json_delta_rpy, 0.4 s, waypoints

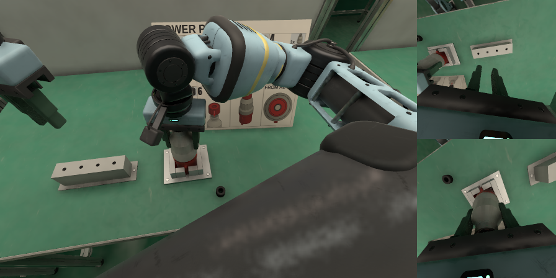R 418 -94 109, 0 0 -100, 53 85 0, 54. L 490 110 230, 0 0 -100, 67 74 0, 22. Camera 177 -35 454, 52 -28 -81, -48 -88 0

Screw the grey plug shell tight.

{"right": {"position": {"x": 0.0, "y": 0.0, "z": -1.6}, "rotation": {"roll": 0.0, "pitch": 0.0, "yaw": -27.5}, "grip": 0.47}, "left": {"position": {"x": 0.0, "y": -0.2, "z": 0.1}}}
